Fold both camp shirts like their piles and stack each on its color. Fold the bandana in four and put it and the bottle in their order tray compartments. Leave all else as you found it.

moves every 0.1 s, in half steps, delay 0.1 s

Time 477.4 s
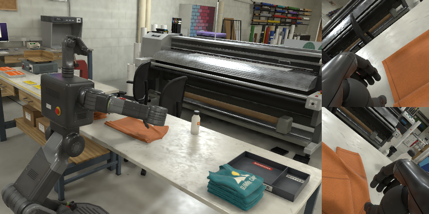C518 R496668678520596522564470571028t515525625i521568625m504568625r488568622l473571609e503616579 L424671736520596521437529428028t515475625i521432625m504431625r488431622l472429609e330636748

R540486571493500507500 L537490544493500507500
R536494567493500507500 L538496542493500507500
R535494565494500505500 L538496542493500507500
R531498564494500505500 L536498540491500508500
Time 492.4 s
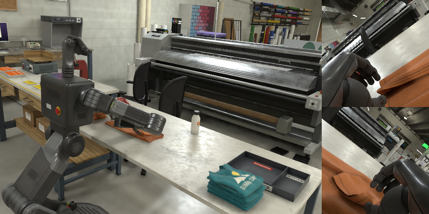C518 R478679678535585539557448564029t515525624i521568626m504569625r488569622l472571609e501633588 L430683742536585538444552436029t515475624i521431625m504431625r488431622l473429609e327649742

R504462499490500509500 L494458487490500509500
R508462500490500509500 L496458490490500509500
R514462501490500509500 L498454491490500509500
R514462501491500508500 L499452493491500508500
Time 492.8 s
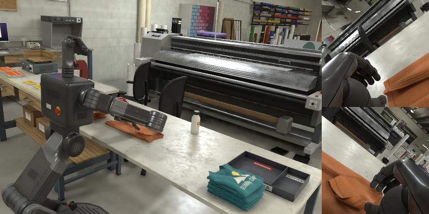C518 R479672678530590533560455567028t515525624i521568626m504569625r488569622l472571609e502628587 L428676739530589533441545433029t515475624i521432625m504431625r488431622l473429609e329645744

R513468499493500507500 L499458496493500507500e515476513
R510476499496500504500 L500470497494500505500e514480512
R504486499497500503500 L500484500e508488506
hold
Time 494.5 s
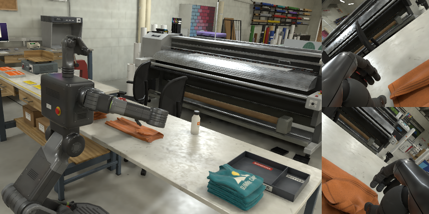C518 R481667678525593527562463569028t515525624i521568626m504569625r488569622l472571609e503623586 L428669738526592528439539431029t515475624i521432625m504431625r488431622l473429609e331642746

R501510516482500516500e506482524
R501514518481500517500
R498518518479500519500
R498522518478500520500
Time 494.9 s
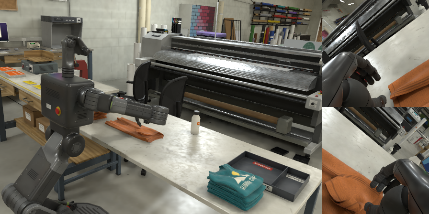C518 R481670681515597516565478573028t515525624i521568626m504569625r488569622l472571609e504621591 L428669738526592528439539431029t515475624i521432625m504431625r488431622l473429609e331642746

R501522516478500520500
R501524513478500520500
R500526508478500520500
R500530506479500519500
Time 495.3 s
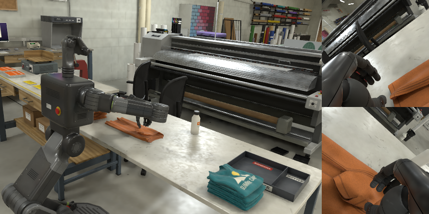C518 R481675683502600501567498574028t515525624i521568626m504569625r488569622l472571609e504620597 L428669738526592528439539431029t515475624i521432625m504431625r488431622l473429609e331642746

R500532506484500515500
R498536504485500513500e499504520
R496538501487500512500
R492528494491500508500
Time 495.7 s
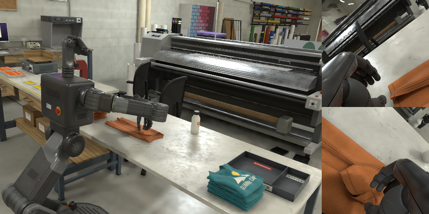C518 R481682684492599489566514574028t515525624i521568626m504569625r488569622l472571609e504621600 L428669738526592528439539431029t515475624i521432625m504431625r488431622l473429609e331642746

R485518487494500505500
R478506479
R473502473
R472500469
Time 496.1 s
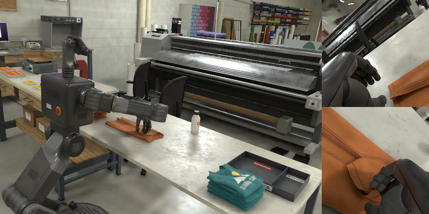C518 R478686682488598486566518573028t515525624i521568626m504569625r488569622l472571609e504623600 L428669738526592528439538431029t515475624i521432625m504431625r488431622l473429609e331642746

R473500468
R473496465
R475494466
R481488474501498499500
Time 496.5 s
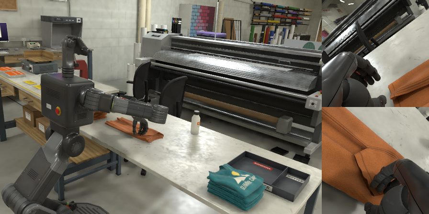C518 R473686675488598486566518573028t515525624i521568626m504569625r488569622l472571609e504623596 L428669738526592528439538431029t515475624i521432625m504431625r488431622l473429609e331642746

R491482484503494497500
R501468489504492496500e502478482
R505458490504490496500
R505452490504492496500
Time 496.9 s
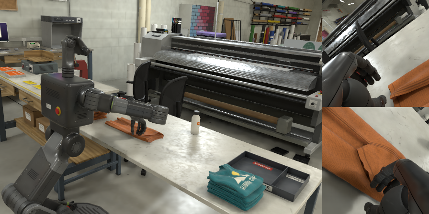C518 R472682672491599488563515576028t515525624i521568626m504569625r488569622l472571609e504620593 L428669738526592528439539431029t515475624i521432625m504431625r488431622l473429609e331641746

R505454490506490495500
R505462490507488496500
R508468490507486496500
R512474492506482497500
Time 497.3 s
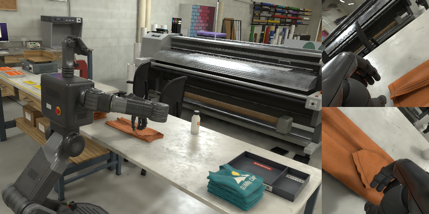C518 R473674671494599491558510581028t515525624i521568626m504569625r488569622l472571609e504617587 L428669738526592528439539431029t515475624i521432625m504431625r488431622l473429609e331641746

R514476495506480497500
R519478497507478499500
R521478497509476498500
R526480498509476498500
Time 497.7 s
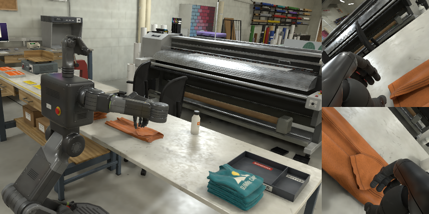C518 R476670670497600495547506588028t515525624i521568626m504569625r488569622l472571609e503615579 L428669738526592528439539431029t515475624i521432625m504431625r488431622l473429609e331641746

R530482500507478496500
R532484503509478498500
R537484505509478498500
R539484508507476499500
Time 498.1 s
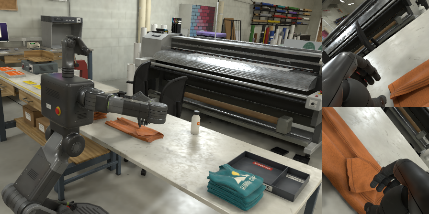C518 R482666671499600500532500595028t515525624i521568626m504569625r488569622l472571609e501613572 L428669738526592528439539431029t515475624i521432625m504431625r488431622l473429609e331641746

R542486508506476497500
R543488509507476496500
R545490508509478498500
R548492508509478498500
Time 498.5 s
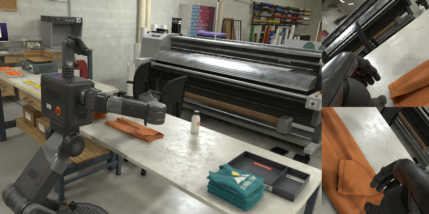C518 R490664672501600504517496598028t515525624i521568626m504569625r488569622l472571609e500612568 L428669738526592528439539431029t515475624i521432625m504431625r488431622l473429609e331641746

R546492509509480498500
R536496507506484497500
R527498506504488499500
hold
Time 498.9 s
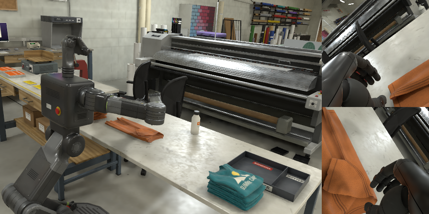C518 R498663674501600509505491599028t515525624i521568626m504569625r488569622l472571609e500612567 L428669738526592528439539431029t515475624i521432625m504431625r488431622l473429609e331641746

R504498502
hold
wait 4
R496498498
hold
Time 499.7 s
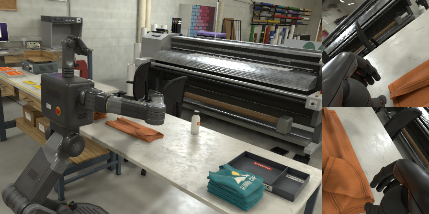C518 R500663675500600510503490599028t515525624i521568626m504569625r488569622l472571609e500612567 L428669738526592528439539431029t515475624i521432625m504431625r488431622l473429609e331641746

R497498500
hold
hold
R501498501499498499500t500495500i500506500m500505500r500505500l500506500 L500496494500504500500t500506500i500494500m500495500r500494500l500494500
R504496504499494499500 L502490490500510503500
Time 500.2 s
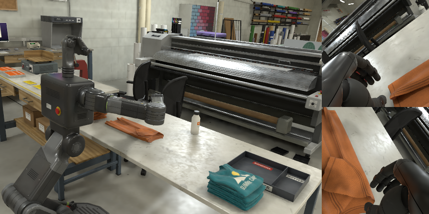C518 R500663674501600510503490599031t515524624i521570626m504570625r488570622l472572609e500612568 L428669738526592528439538431031t515476624i521430625m504430625r488429622l473428609e331641746

R510496508499490499500i500504500e505492514 L505486482498518504500i500496500r500496500
R514498512497486500500t500498500m500502500 L507482475497524506500
R518498514497484500500 L510482467497528506500
R518500514497482500500 L515482462497530506500
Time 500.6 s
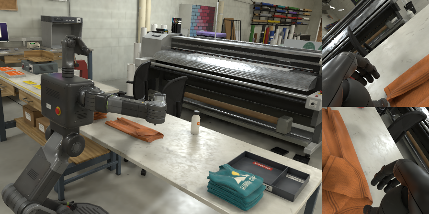C518 R502663677500600508494492600039t515520624i521574626m504574625r488574622l472577609e501611571 L430666733527594523428535440039t515481624i521426625m504426625r488425622l473424609e331639747

R518500514499482499500 L516484461495530507500
R518500514499484499500 L519484458495530507500
R513498515499484499500 L521486457497530508500
R512500513497484500500 L523488457497532508500
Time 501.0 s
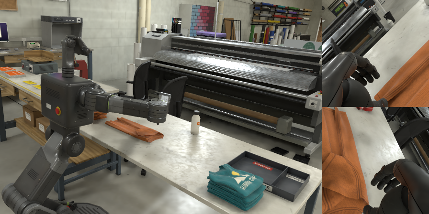C518 R506664679500600507483493598039t515520624i521574626m504574625r488574622l472577609e502612575 L434664725526595516416530455040t515481624i521426625m504426625r488425622l473424609e334636748

R512500513497482500500 L525490459495532507500e526482508
R511502512499482501500 L526492457495530507500e528482507
R508502512499482499500 L529492458497530506500
R508500509499482499500 L532492458497530506500
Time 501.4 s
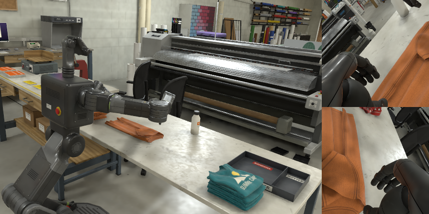C518 R508664682499600506471494596039t515520624i521574626m504574625r488574622l472577609e503613580 L440662717524597508407525472040t515481624i521426625m504426625r488425622l473424609e339633749

R508502509499482499500 L532496458495530507500
R507500507497484500500 L533496456495530507500
R505502509497484500500 L533496456498530507500
R504502507499484499500 L536498456500532506500
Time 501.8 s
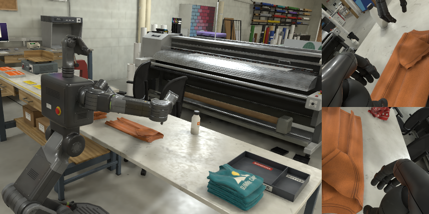C518 R510665683499600504461496592039t515520624i521574626m504574625r488574622l472577609e504614585 L446662708520598502402520491040t515481624i521426625m504426625r488425622l473424609e348631749

R501502507499484499500 L539500451501532507500
R501504504499484499500 L545502446501530507500
R500504506499484499500 L551504440502530509500e579486485
R501506507499484499500 L554508440502530509500e580486481
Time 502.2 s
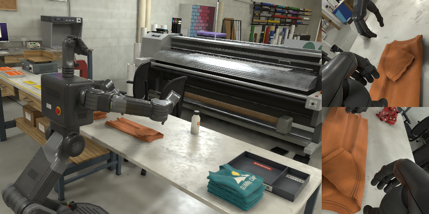C518 R510666685499600503451497587039t515520624i521574626m504574625r488574622l472577609e504616589 L455663698515599499402515512040t515481624i521426625m504426625r488425622l473424609e360630748

R500504508499486499500 L555510439502530509500e582488474
R498506510499486499500 L558514439501530507500e581494470
R497506511499486499500e501498528 L560516438501530507500
R497508511497484497500 L563520438503530506500
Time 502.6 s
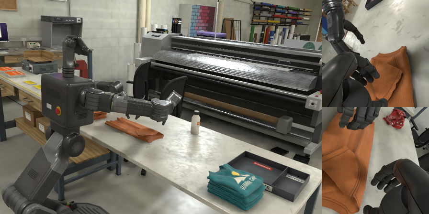C518 R511668686500600502443498582039t515520624i521574626m504574625r488574622l472577609e505617594 L467666687508600498405508532040t515481624i521426625m504426625r488425622l473423609e376628742

R495508510497484497500 L561518439504530507500
R493512507497484500500 L560522441504530507500
R493514507497486500500 L555522445501530507500
R492514510499486499500 L552524447501528507500
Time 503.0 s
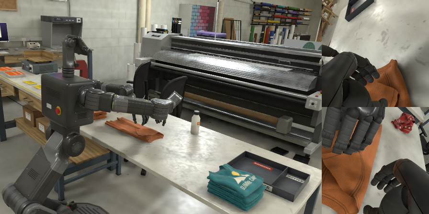C518 R510670688500600500435500576039t515520624i521574626m504574625r488574622l472577609e504617599 L478670675502600499413502550040t515481624i521426625m504426625r488425622l473423609e391627732

R491520508499488499500 L548530454501522504500e559504443
R491524508499492499500 L540534461503516503500e551492452
R490526507 L531534472e534494463
R491522505 L519526480
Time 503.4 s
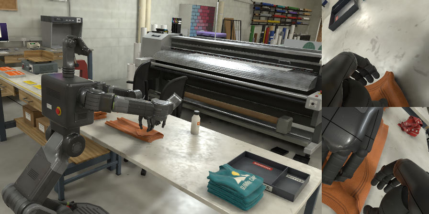C518 R509675690501600499430501571039t515520624i521574626m504574625r488574622l472577609e504619602 L487677668499600500420499560040t515481624i521426625m504426625r488425622l473423609e401627722

R494512503 L508516490
hold
hold
hold
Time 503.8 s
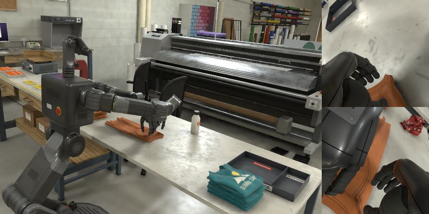C518 R508677690501600500430501572039t515520624i521574626m504574625r488574622l472577609e504620602 L488679666499600500420499560040t515481624i521426625m504426625r488425622l473423609e402628721

hold
hold
hold
L496498501
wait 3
R497502500 L499500499
R496508498 L499506499
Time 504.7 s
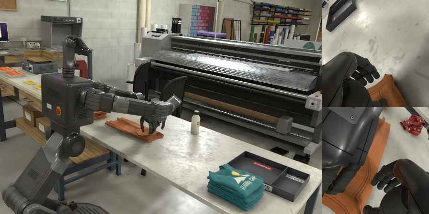C518 R508677690501600500430501572039t515520624i521574626m504574625r488574622l472577609e504620602 L488679667499600500420499560040t515481624i521426625m504426625r488425622l473423609e402628721

R496516498 L499512499
R496522498 L499518499
R497526500 L499522499499502499500
R497528500 L499526499
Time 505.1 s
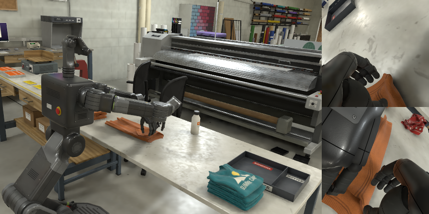C518 R508681690501600499430501571039t515520624i521574626m504574625r488574622l472577609e504622602 L489682666499600500420499560040t515481624i521426625m504426625r488425622l473423609e402630720

R497528500 L499526499
R499526499 L497524497
R499518499 L497518497
R499512499 L499514499
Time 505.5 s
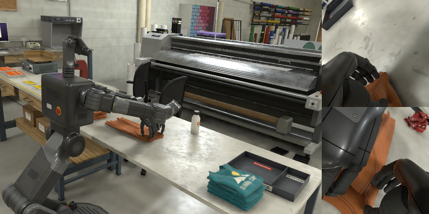C518 R508686690501600499430501571039t515520624i521574626m504574625r488574622l472577609e503625603 L489688666499600499421500561040t515481624i521426625m504426625r488425622l473423609e402633719

L499506501
hold
hold
hold
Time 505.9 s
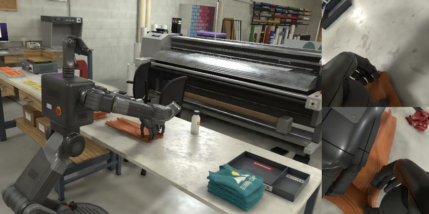C518 R508688690501600500430501572039t515520624i521574626m504574625r488574622l472577609e503625603 L489689666499600499421500561040t515481624i521426625m504426625r488425622l473423609e402634719

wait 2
R499500499 L497498500
R499502499 L497502500
R497504500 L497504500
R497504500 L497506500
R497506500 L497506500
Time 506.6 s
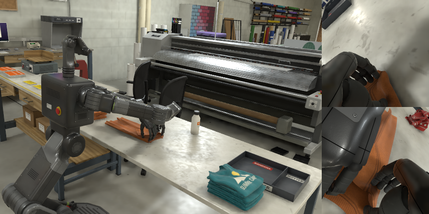C518 R508689690501600500430501572039t515520624i521574626m504574625r488574622l472577609e503626603 L489690666500600499421500561040t515481624i521426625m504426625r488425622l473423609e402634718

R497506500 L497506500
R497506500 L497506500
R497506500500500500500 L497506500
hold
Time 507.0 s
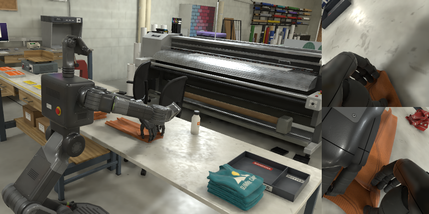C518 R508689690501600500430501572039t515520624i521574626m504574625r488574622l472577609e503626603 L489691666500600500421500561039t515481624i521426625m504426625r488425622l473423609e402635718

hold
Ri500501500 Lt500499500i501500500
hold
Lt500499501
Rt500503500i500498500m500498501r500497500l500497500 Lt500497500i500502500m500502500r500503500l500504500
R497504500t500505500i500495500m500496500r500494500l500495500 L496504501t500495500i499504500m500504500r500505500l500506500
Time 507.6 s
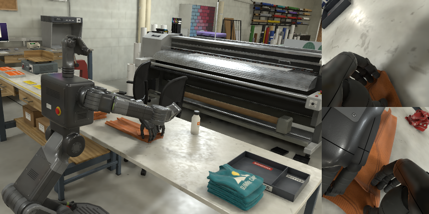C518 R508689690501600501430500572038t515520624i521573625m504573625r488574622l472576609e503626603 L489691666499600500421500561039t515480624i522427625m504427625r488426622l472424609e402635718

R496504501m500496500l500495500 L494506503t500495500r500505500l500506500
R494506503t500504500i500495500m500495500r500494500l500495500 L493504504t500495500i500504500m500504500r500505500l500505500
Rt500504500i500495500m500496500r500494500l500495500 Lt500496500i500504500m500504500r500505500l500505500
R493506501t500504500i500495500m500496500r500494500l500495500 L493504504t500495500i500504500m500504500r500505500l500505500
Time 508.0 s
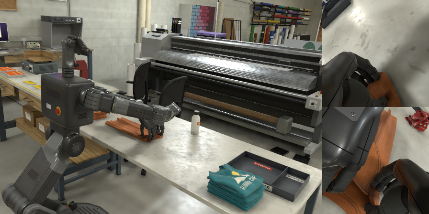C518 R508689691500600501430500572027t515526624i521567625m504567625r488566622l472569609e503627604 L488691666499600500421500561029t515476624i521432625m504432625r488433622l472432609e402635718

R494504500t500504500i500495500m500496500r500494500l500495500 Lt500495500i500504500m500504500r500505500l500505500
R493506501t500504500i500495500m500496501r500494500l500495500 L493506504t500495500i500504500m500504500r500505500l500504500
Rt500505500i500495500m500496501r500494500l501495500 L493506504t501495500i500505500m500504500r500505500l500504500
R496506501t500505500i500495500m500496501r500494500l501495500 Lt501495500i500505500m500504500r500505500l500504500
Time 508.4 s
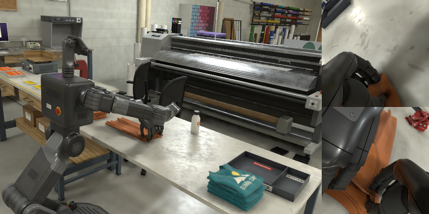C518 R507689691501600501430500572017t515530624i521562625m504562625r488558622l472563609e503627604 L488691667500600500421500561020t514472624i521436625m504437625r488439622l472438609e401635719

Rt500505500i500495500m500495500r500494500l500495500 L496504501t501495500i500505500m500504500r500505500l500504500
Rt500505500i500495500m500495500r500494500l500495500 Lt500495500i500505500m500504500r500506500l500504500
Rt500506500i500494500m500495500r500494499l500495500 Lt500494500i500506500m500504500r500506500l500504500
Rt500506500i500494500m500495501r500495499l500495500 L497506500t501493499i500506499m500505500r500506500l500505500
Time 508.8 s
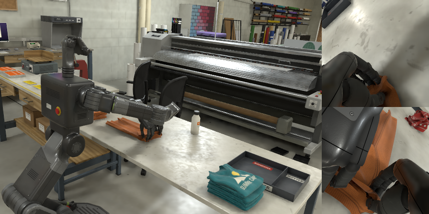C518 R507689691501600501430500572007t515534625i521556626m504556625r487550622l472556609e503627605 L487690667500600500421500561012t514468625i521441626m504442625r488446622l472443609e401635719

Rt500507499i500493499m500495500l500495500 Lt501492499i500507499m500505500r500506500l500505500
Rt500508499i500493499m500494500l500495500 Lt501498499i500507499m500505500r500505500l500505500
Rt500506499i500493498m500494499l500496500 Lm500505500l501505500
Rt500504499i499498499m500496499 Li500502499m500506499r500502499
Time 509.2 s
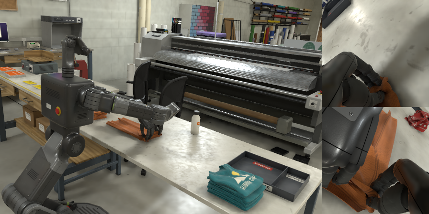C518 R507689691501600501430500572001t515536626i522552626m504552626r487547621l472550609e503627605 L488691667500600500421500561006t514467625i521446626m504447626r487452622l472449609e401635719

Rt500511497i499495498 Lm500506500
Rt501515495i499493497m500497498 Lt501496499i500503499m500501499
R497506497t501517495i499492497 Lt502491498i499506498m500501498
Lt502487497i499508498m501502498
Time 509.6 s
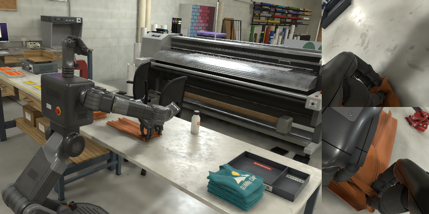C518 R507689691501600500430500572000t515537626i521552626m504551626r487547621l472549609e503627604 L488691667500600500421500561005t514467624i521446626m504449625r487453621l473451609e401635719

hold
R497504497t502521493i499489496m501495498 L496502501t502484495i499510497m500504498
R496498498499500499500t503530487i498484493m501492496 L494496503t503475490i499515494m500508496
R493490498t504533485i498482493m501491496 L493488504499498499500t504472488i499517493m500509496
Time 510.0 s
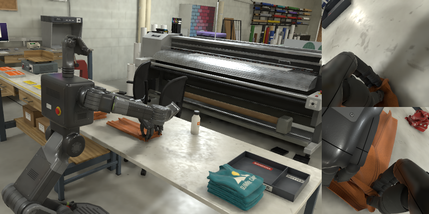C518 R507689691501600500430501572000t514538626i519552626m504551626r487547621l472549609e503626604 L487690667500600500421500561001t515464624i521448626m504448625r487453621l473451609e401635720

R489480499497500497500i500482492 L491476505m501509496
R487470501496500496500 L488466505497498497500t503472488
R486464505t503532485i498482492m501491495 L487460506497500497500m502510495
R485464511497500497500 L487460509497500497500
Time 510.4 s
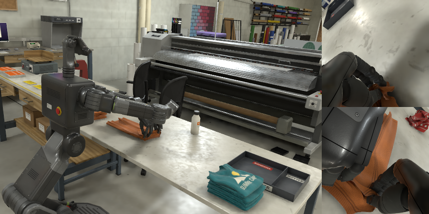C518 R505685691503600498430503572000t516539625i522552626m504551626r487547621l472549609e503624604 L486685668501600498420502560000t513461623i527451625m504448626r487453621l473451609e399633723

R482466513497500497500 L484462512496500498500t505474488
R481466517497500497500 L481466515
R478468517 L477470516497500497500
R478470517499500499500 L477474516
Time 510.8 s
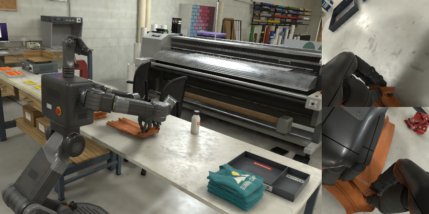C518 R502679694505600497430506572000t516539625i522552626m504551626r487547621l472549609e503621606 L483679671503600496420504560000t513460623i527451625m505448626r487453621l473451609e395631727

R481478515499500499500 L482480513499500499500
R487486509 L487486509
R493492504
L496496501
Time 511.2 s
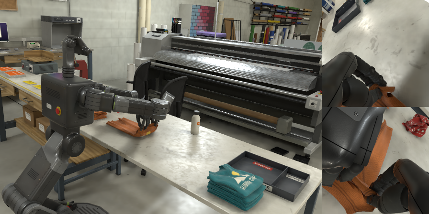C518 R500676696505600496430506572000t516539625i522552626m504551626r487547621l472549609e503620607 L481676673503600496420505560000t513460623i527451625m505448626r487453621l473451609e393630730

hold
hold
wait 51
R493490504499500499500 L494490503499500499500
R488480508 L491482508
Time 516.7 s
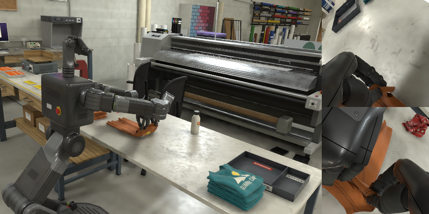C518 R500676696505600496430506572000t516539625i522552626m504551626r487547621l472549609e503620607 L481676673503600496420505560000t513460623i527451625m505448626r487453621l473451609e393630730

R482468513e501480513 L484470515497500497500
R481462517499500499500 L478464520
R476458521497500497500 L475460523497500497500e476480527
R472458526497500497500 L473458524496502496500
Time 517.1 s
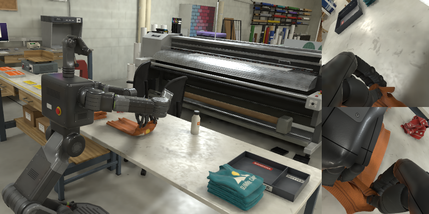C518 R497670699506600495430508571000t516539625i522552626m504551626r487547621l472549609e503616610 L478671675505600494420507560000t513460623i527451625m505448626r487453621l473451609e389628734

R469460525497500497500 L472460525
R469464525 L469462525496500496500
R470466527497500497500 L466468525
R469468528 L465472527496500496500
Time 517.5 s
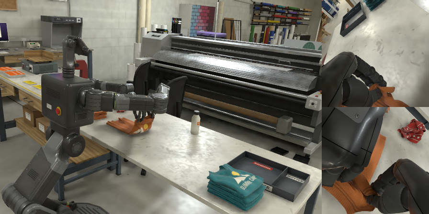C518 R492663704508599493431510571000t516539625i522552626m504551626r487547621l472549609e503613615 L473664680508599492421511560000t513460623i527451625m505448626r487453621l473451609e383625739

R469468528499500496500 L463474528496502496500
R465472527 L463476531496500496500
R463472528497500497500e490478533 L462476532497500497500
R462474529497500497500e488478538 L459478532497500497500
